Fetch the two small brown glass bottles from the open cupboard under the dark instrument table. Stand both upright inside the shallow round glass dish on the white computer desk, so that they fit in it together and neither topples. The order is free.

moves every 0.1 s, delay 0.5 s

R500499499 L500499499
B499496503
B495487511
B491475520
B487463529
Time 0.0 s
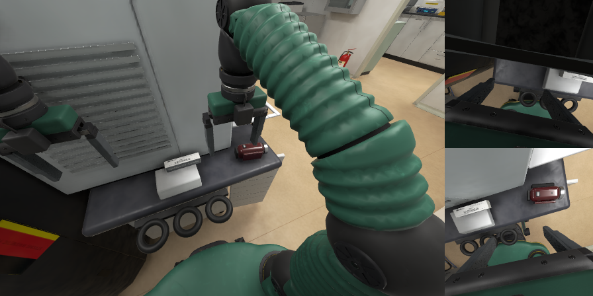C548 R508575320500600500595500531110e542544260 L421575302500600500595500531110e446546239 E482548

B484453537
R505499500 L505497500 B483447543
B482444545
B481444545
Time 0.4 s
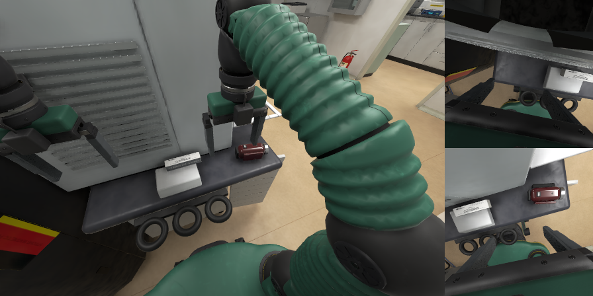C548 R509575320501600500595499531110e542544260 L421576302501600500595499531110e446546239 E482548

B482447543
B484452539
B487461532
B490472523
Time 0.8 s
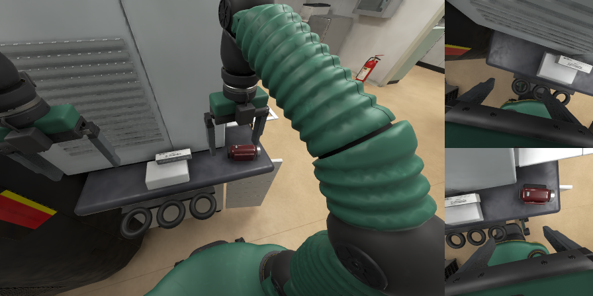C548 R509575320500600500595500531110e540544260 L422575302500600500595500531110e443546240 E482548

B494484513
hold
B500498501
B499495503
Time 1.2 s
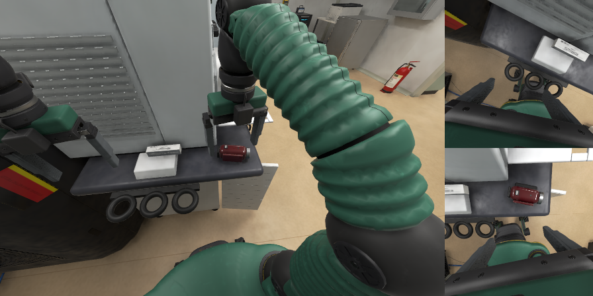C548 R508575320500600500595500531110e539544260 L420575302500600500595500531110e442546239 E482548

B497490506
B496486508
B496483510
B495480512
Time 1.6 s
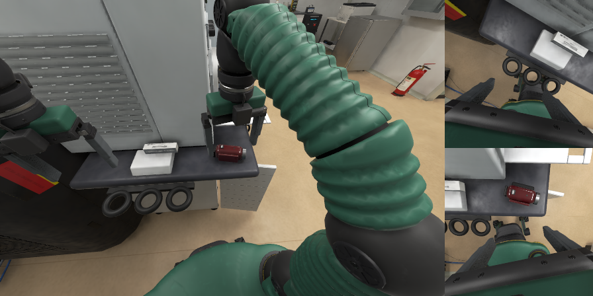C548 R507575319500600500595500531110e540544260 L420575301500600500595500531110e444546238 E482548

B493477514
B493474517
B492470519
B491467521
